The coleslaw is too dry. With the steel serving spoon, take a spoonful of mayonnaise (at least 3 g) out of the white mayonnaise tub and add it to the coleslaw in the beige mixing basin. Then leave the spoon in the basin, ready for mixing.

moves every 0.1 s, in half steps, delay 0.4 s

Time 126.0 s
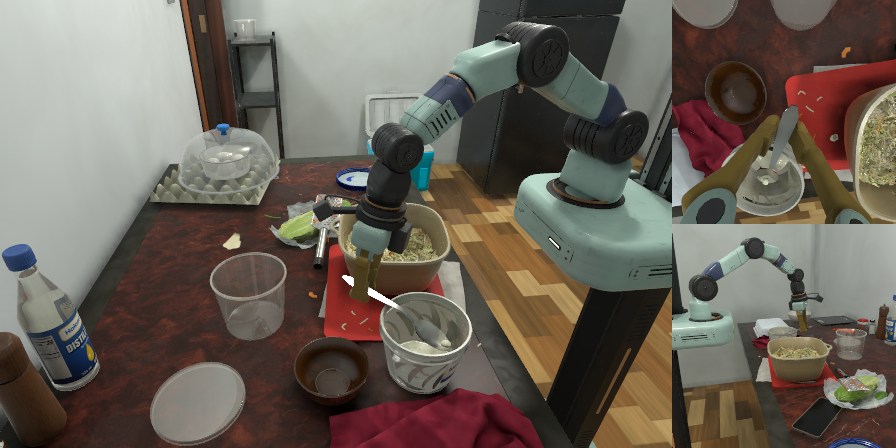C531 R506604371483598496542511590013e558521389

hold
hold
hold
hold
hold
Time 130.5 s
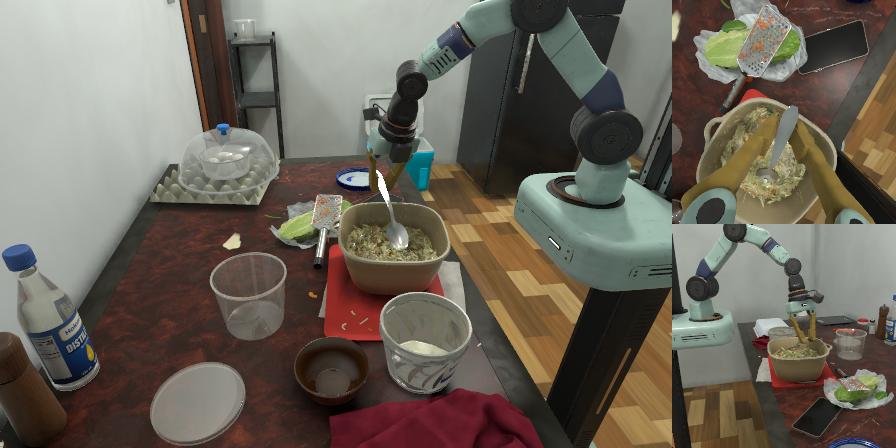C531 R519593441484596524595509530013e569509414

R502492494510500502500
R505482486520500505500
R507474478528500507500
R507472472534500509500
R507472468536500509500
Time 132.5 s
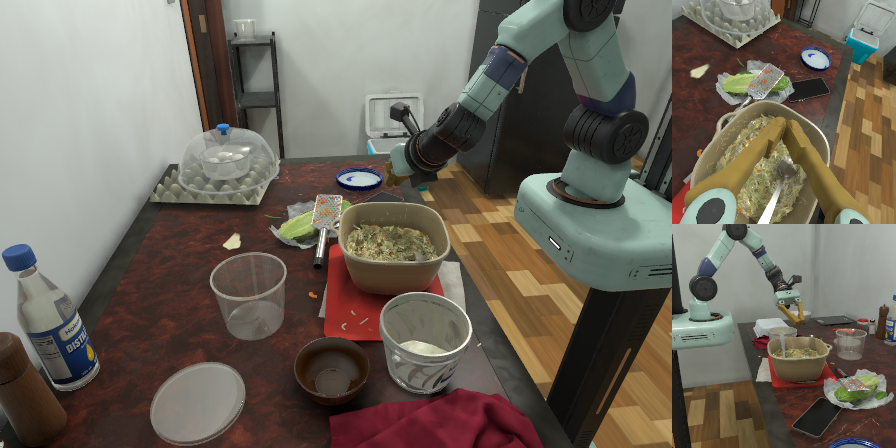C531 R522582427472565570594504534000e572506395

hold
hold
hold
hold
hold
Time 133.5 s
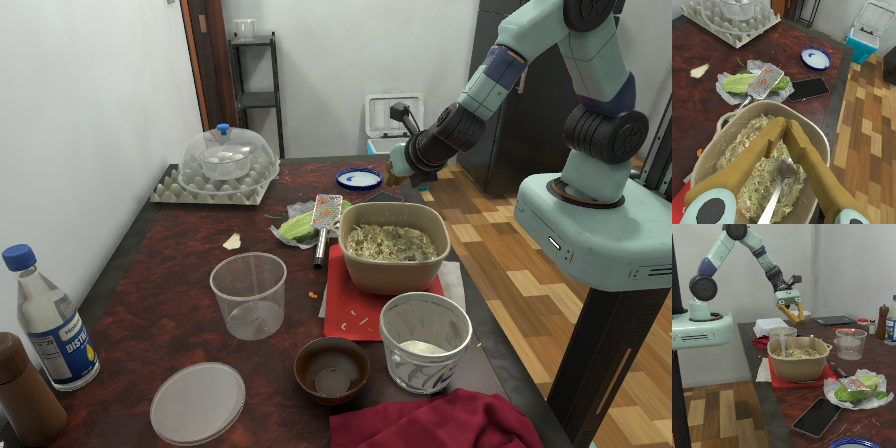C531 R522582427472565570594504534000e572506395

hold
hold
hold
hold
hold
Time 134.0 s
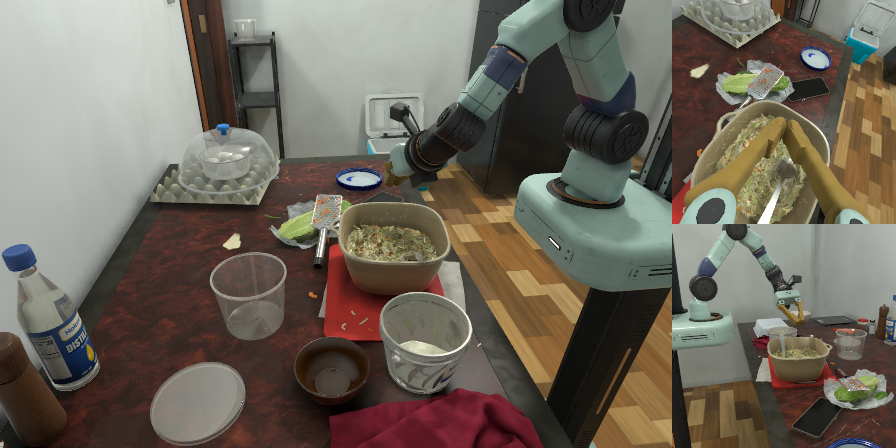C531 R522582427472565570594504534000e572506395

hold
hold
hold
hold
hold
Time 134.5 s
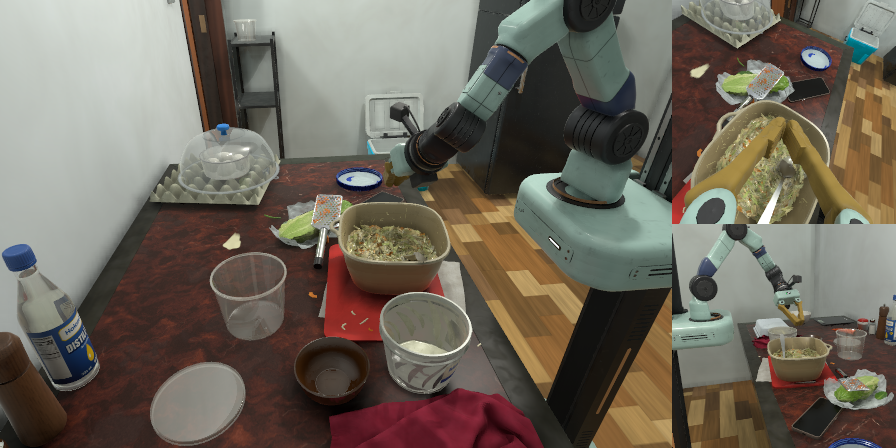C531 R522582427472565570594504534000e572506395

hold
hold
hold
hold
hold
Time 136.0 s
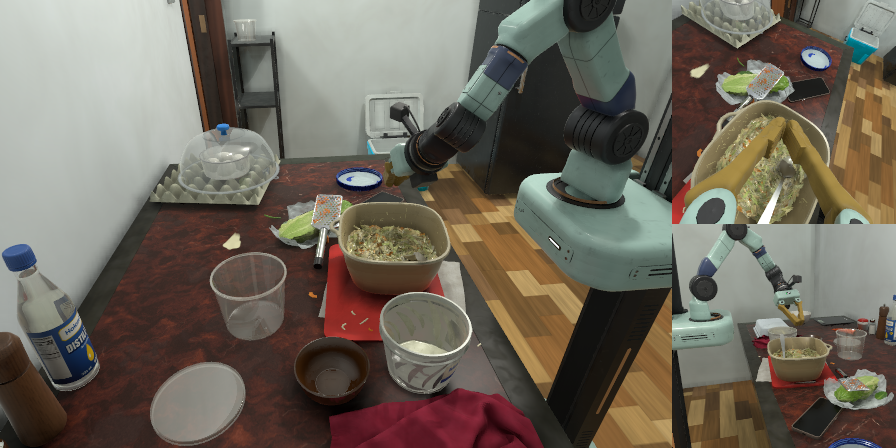C531 R522582427472565570594504534000e572506395

hold
hold
hold
hold
hold
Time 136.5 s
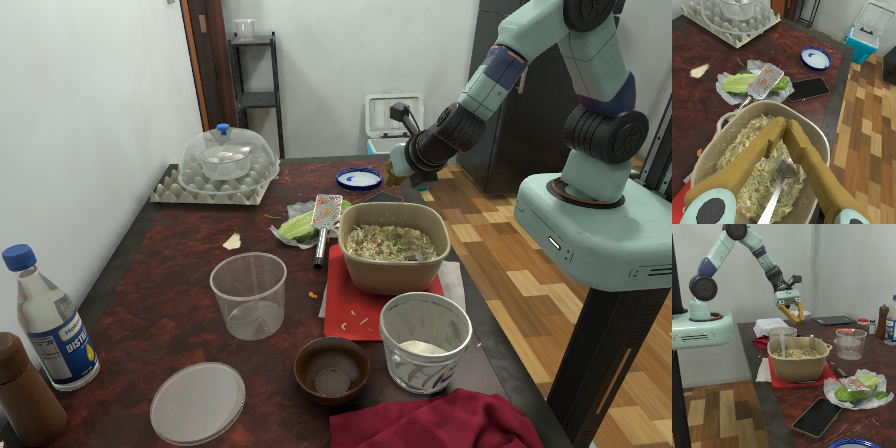C531 R522582427472565570594504534000e572506395

hold
hold
hold
hold
hold
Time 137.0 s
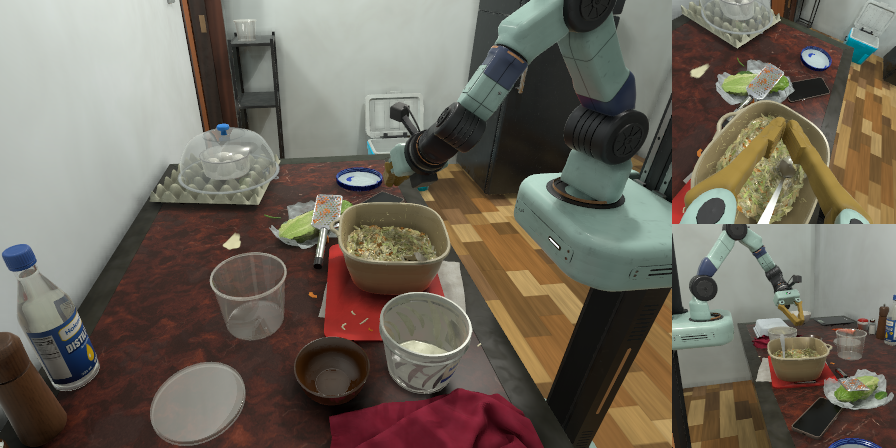C531 R522582427472565570594504534000e572506395

hold
hold
hold
hold
hold
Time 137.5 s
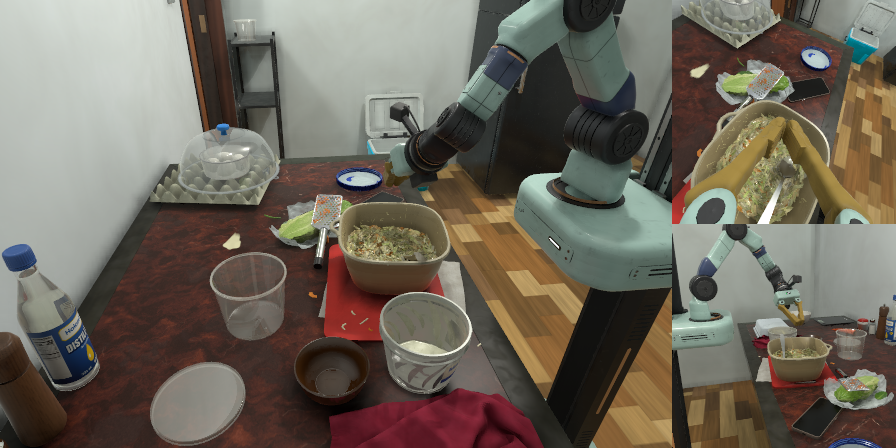C531 R522582427472565570594504534000e572506395

hold
hold
hold
hold
hold
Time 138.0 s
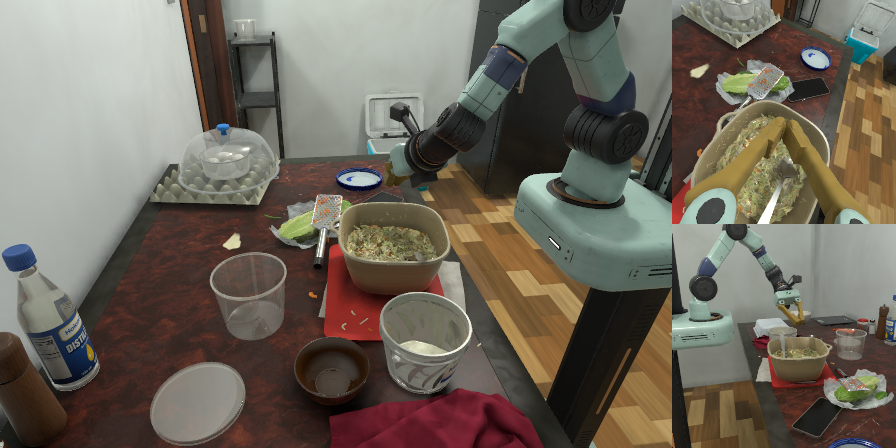C531 R522582427472565570594504534000e572506395

hold
hold
hold
hold
hold
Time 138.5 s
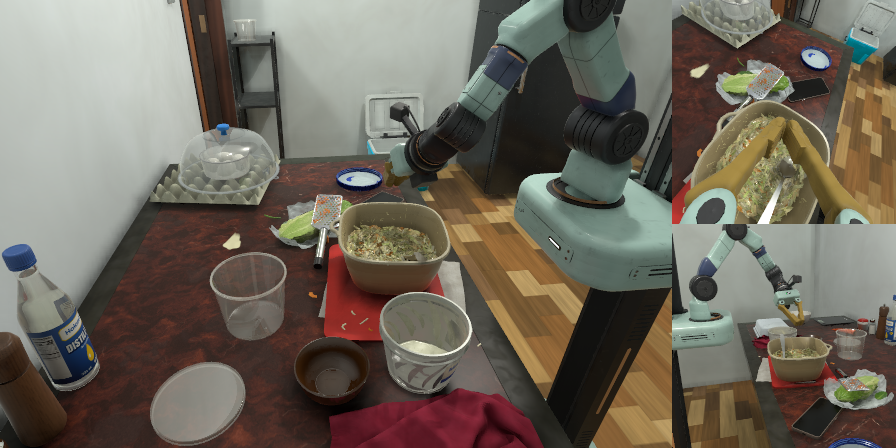C531 R522582427472565570594504534000e572506395

hold
hold
hold
hold
hold
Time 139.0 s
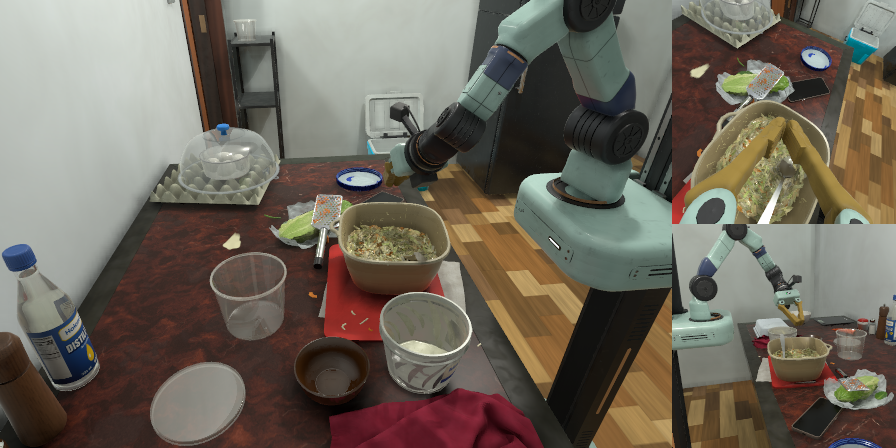C531 R522582427472565570594504534000e572506395

hold
hold
hold
hold
hold
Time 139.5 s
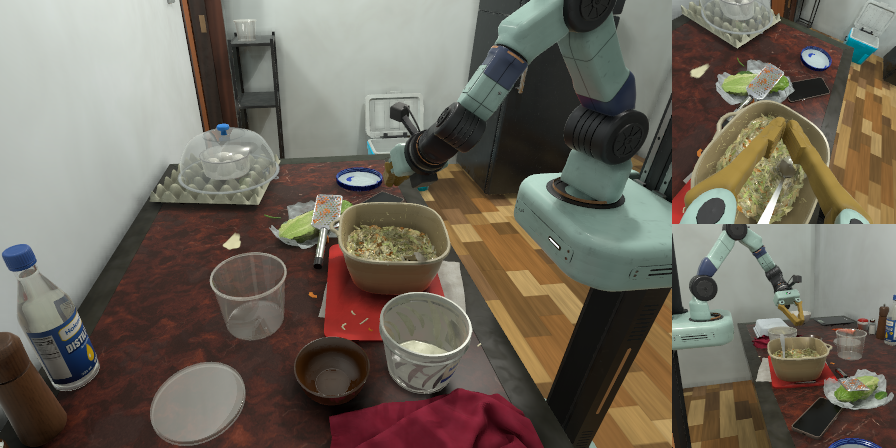C531 R522582427472565570594504534000e572506395

hold
hold
hold
hold
hold
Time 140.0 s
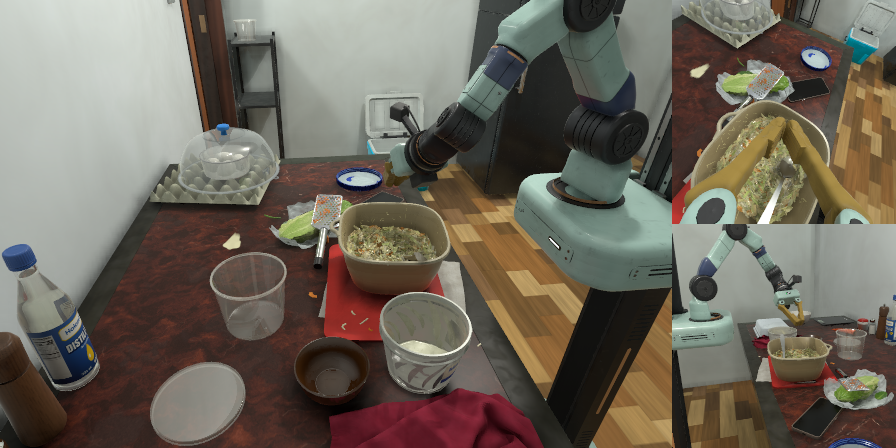C531 R522582427472565570594504534000e572506395

hold
hold
hold
hold
hold
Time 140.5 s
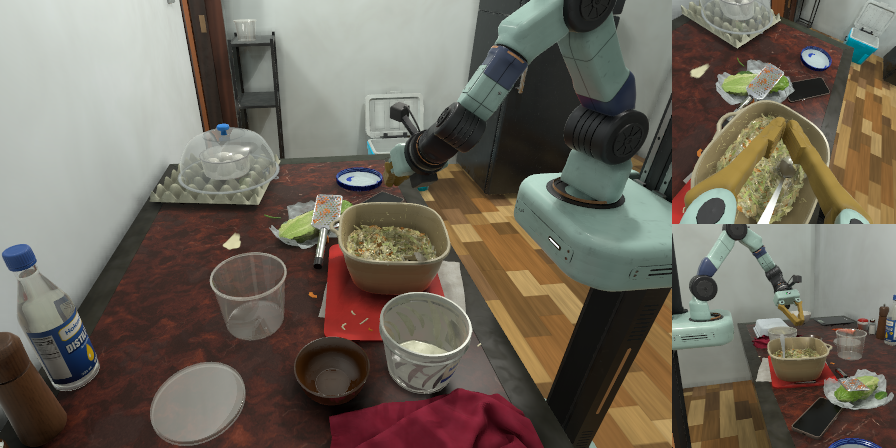C531 R522582427472565570594504534000e572506395

hold
hold
hold
hold
R502502498496508500534
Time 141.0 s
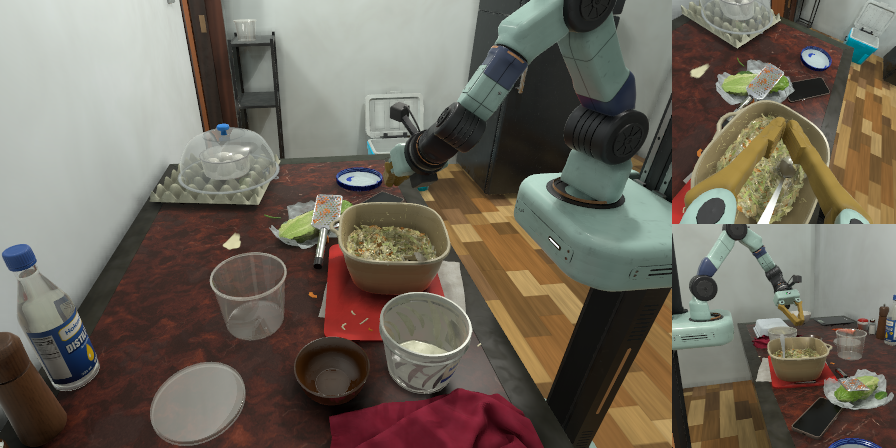C531 R522582427472565570594504534000e572506395

R504504496492518500500
R506504494488528500500
R508504492486532499500
R508504492484534499500
R508506492484536501500
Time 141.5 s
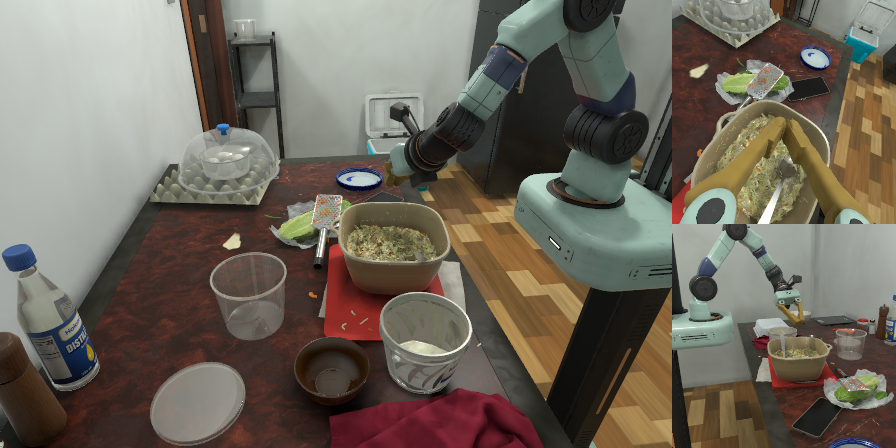C531 R523582427473566570595505532000e572506395

R508506492484536501500
R508506492486534499500
R508506492486534499500
R508506490486536501500
R508504490486536503500
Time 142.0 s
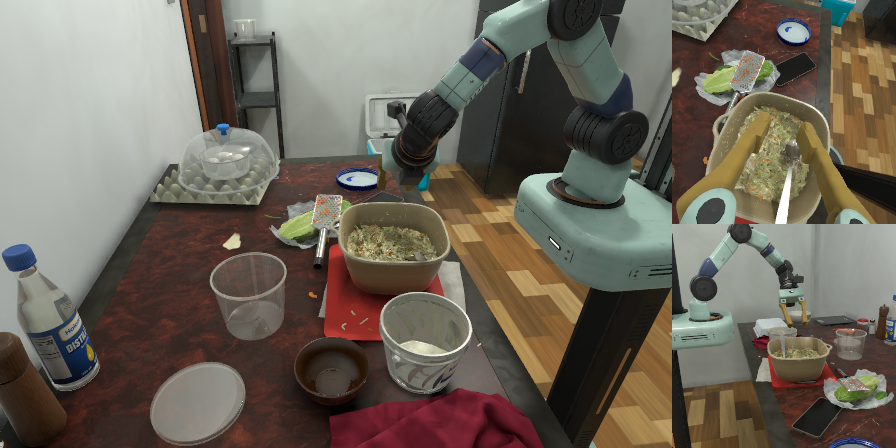C531 R524584424493575566600507502034e568509396

R508504490486536503500
R508506492486536503500
R508506490488536502500
R508504490490536504500
R508506488490536504500
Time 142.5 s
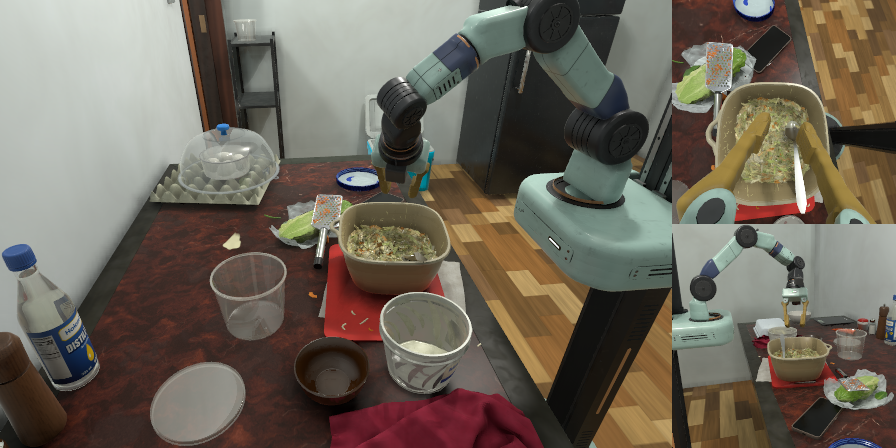C531 R526585421515584553594505466034e563513398

R508506488490536506500
R508506488490538506500
R508506490492538506500
R508506490494536506500
R508506488494536506500
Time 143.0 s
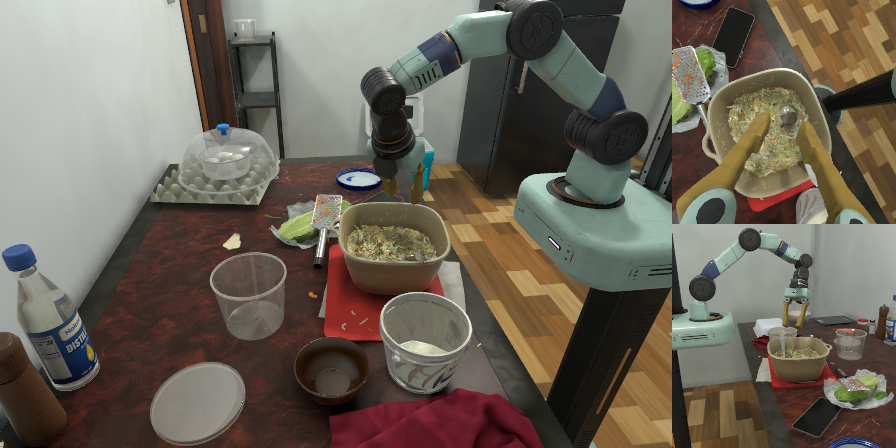C531 R528586419526589538579504439034e560515401

R508504488494538506500
R506504488494538506500
R506506488496538506500
R506506490496536506500
R506506490498536506500
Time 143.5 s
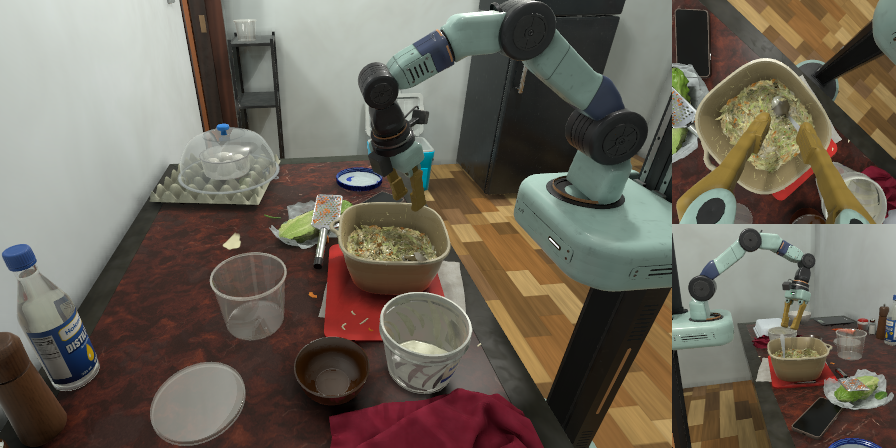C531 R530588416530593522553503415034e560515404

R506506490498538506500
R506506490498538504500
R504504490498538504500
R504504490498538502500
R504506490498538502500
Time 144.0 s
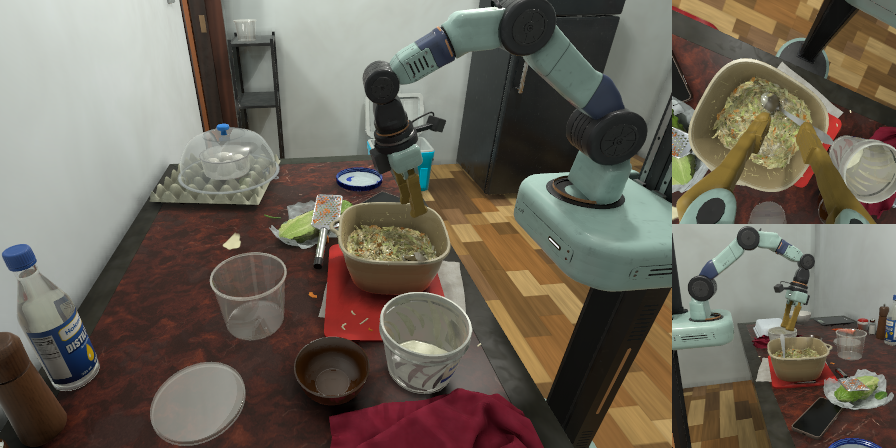C531 R532589412530595508521502402034e561514406

R504506492498538502500
R504506492500538502500
R504506492500538500500
R504504492500538500500
R502504492498538500500
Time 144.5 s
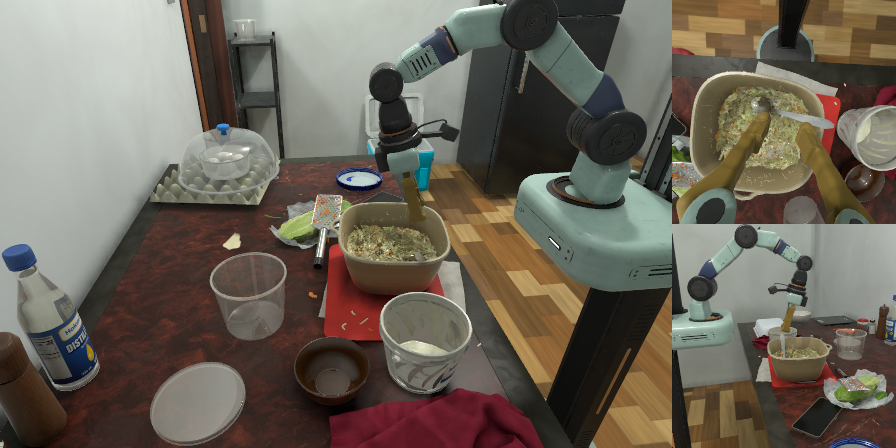C531 R533591410528596496485501401034e562513408

R502506492498538500500
R502508492500538498500
R502506492500538498500
R502506494498538498500
R500508494498538498500
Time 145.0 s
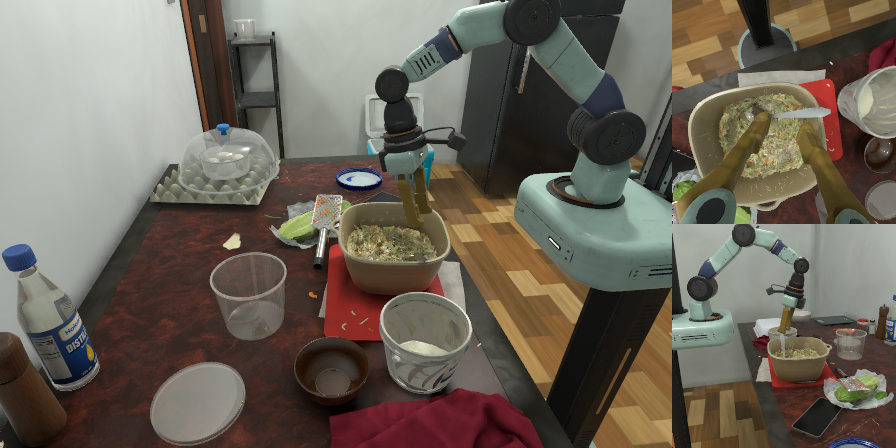C531 R534592407524596487451500413034e564512409

R500508494498538498500
R500508494498538498500
R500508492498538496500
R500508492498538496500
R498508494498538496500
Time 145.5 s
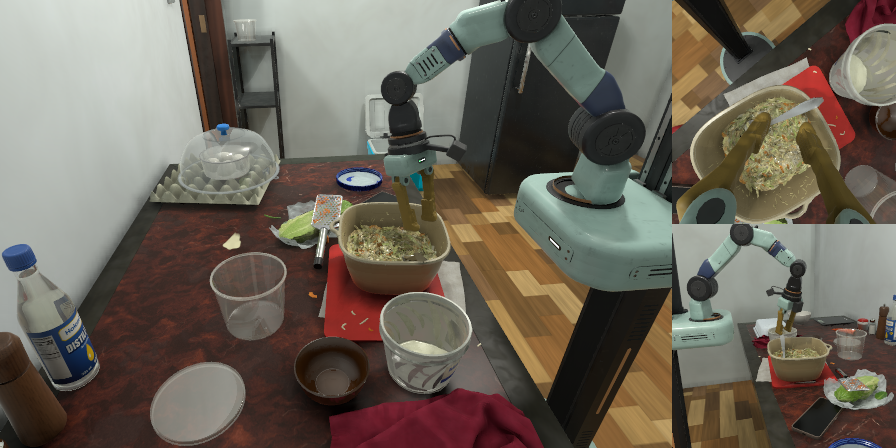C531 R534595405519595477421501438034e565511411

R498510496498538496500
R498510494498538496500
R500510494496536496500
R498508496496536496500
R498506496498530496500
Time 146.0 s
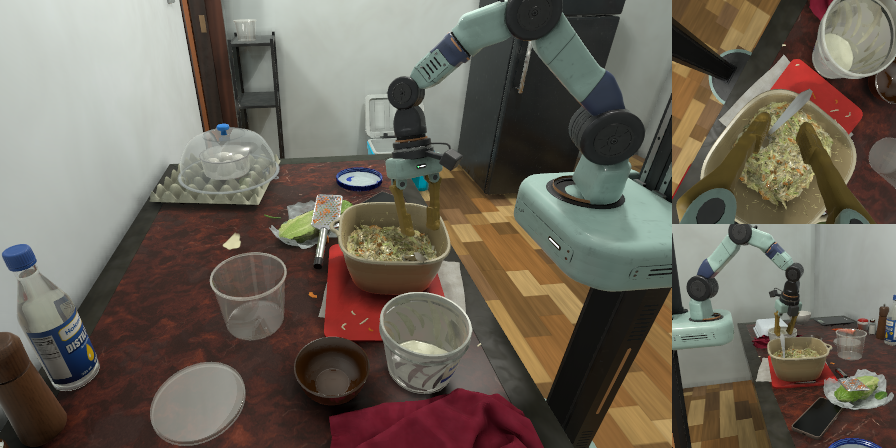C531 R534597404513595470406502466034e566510412

R498504496498522498500
R500502498
R500502500500504500500
hold
hold
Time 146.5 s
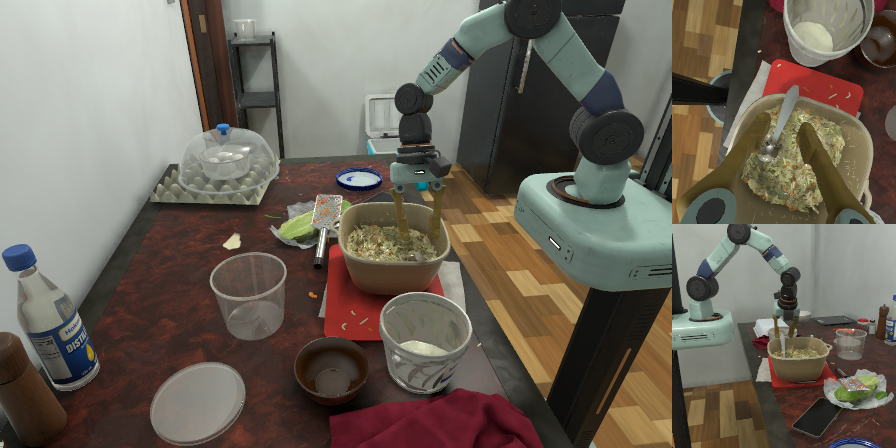C531 R533599402506593464400506499034e567510414

hold
hold
hold
hold
hold
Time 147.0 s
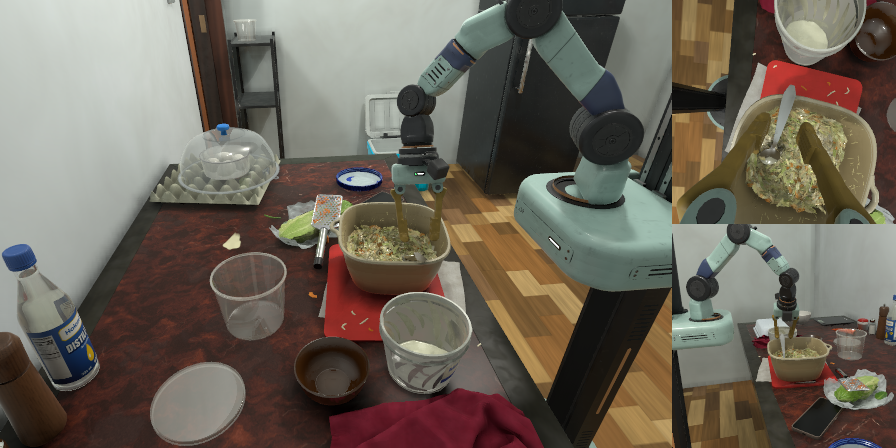C531 R533600402504593464400506504034e567510414

hold
hold
hold
hold
hold
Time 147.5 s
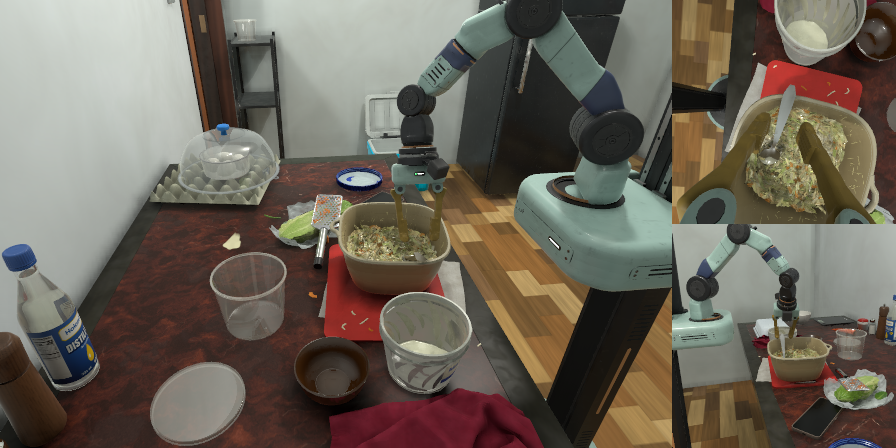C531 R533600402504593464400506504034e567510414

hold
hold
hold
hold
hold
